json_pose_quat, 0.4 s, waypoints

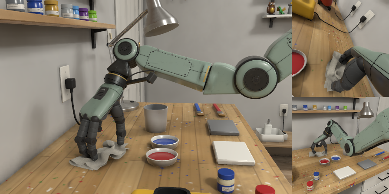R 761 9 23, -4 -7 -100, 57 82 -8, 80, tips 19 7 149, 31 105 150, 8 106 150, -13 48 80. Camera 553 705 313, 14 -97 -21, -99 -14 -2
{"arm": {"position": [0.761, 0.009, 0.023], "rotation": [0.008, -0.301, -0.953, 0.040], "gripper": 0.080, "thumb": [0.019, 0.007, 0.149], "index": [0.031, 0.105, 0.150], "middle": [0.008, 0.106, 0.150], "ring": [-0.013, 0.048, 0.080]}}

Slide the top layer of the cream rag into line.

{"arm": {"position": [0.758, 0.005, 0.021], "rotation": [0.011, -0.302, -0.952, 0.045], "gripper": 0.079, "middle": [0.008, 0.104, 0.150]}}
